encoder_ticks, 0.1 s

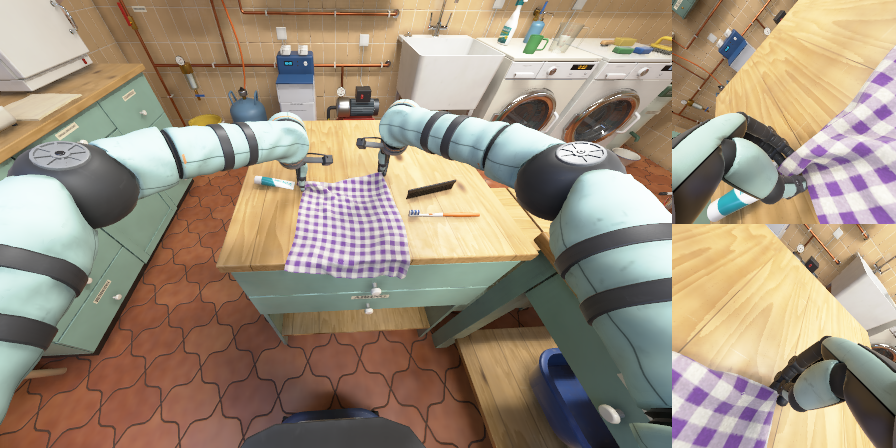R joints 105 38 -94 50 100 -68 74, 749 -170 841, -10 3 -99, 97 -24 -10, 0, tips 12 48 98, 17 37 101, 4 35 99. L joints 108 33 -94 61 93 -69 84, 712 58 839, -7 0 -100, -100 -8 7, 21, tips 13 -22 105, 18 -56 106, 4 -56 106. Torso joints 142. Base. Head -3 34. Camera 221 -5 1244, 64 -4 -77, -5 -100 1
3245,2482,980,2615,3185,1272,2888,0,12,48,98,17,37,101,4,35,99,3278,2418,978,2740,3109,1266,3003,21,13,-22,105,18,-56,106,4,-56,106,142,0,0,2048,2014,2439

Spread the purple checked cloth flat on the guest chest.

3253,2489,971,2626,3187,1281,2883,30,15,10,105,18,61,105,4,57,106,3279,2420,981,2738,3109,1267,2995,25,13,-19,104,18,-60,105,4,-60,106,142,0,0,2048,2014,2440
